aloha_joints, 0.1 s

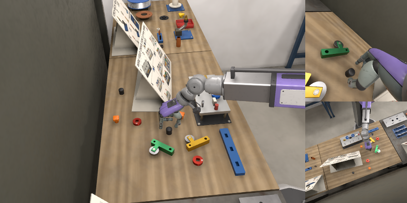R joints 33 79 129 21 -47 -35, 663 -330 45, 0 0 -100, 99 -14 0, 28, tips 15 16 122, 15 81 123, 6 36 87, -8 31 78, -18 32 70. Torso joints 708. Base. Camera 843 373 834, -12 -74 -67, -98 21 -5
[0.582, 1.386, 0.129, 0.359, -0.824, -0.614, 0.30, 0.015, 0.016, 0.122, 0.015, 0.081, 0.123, 0.006, 0.036, 0.087, -0.008, 0.031, 0.078, -0.018, 0.032, 0.070, 0.708, 0.000, 0.000, 0.000]

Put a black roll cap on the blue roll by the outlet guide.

[0.582, 1.373, 0.130, 0.363, -0.811, -0.621, 0.24, 0.015, 0.018, 0.122, 0.015, 0.075, 0.123, 0.006, 0.036, 0.086, -0.008, 0.031, 0.077, -0.017, 0.032, 0.070, 0.708, 0.000, 0.000, 0.000]
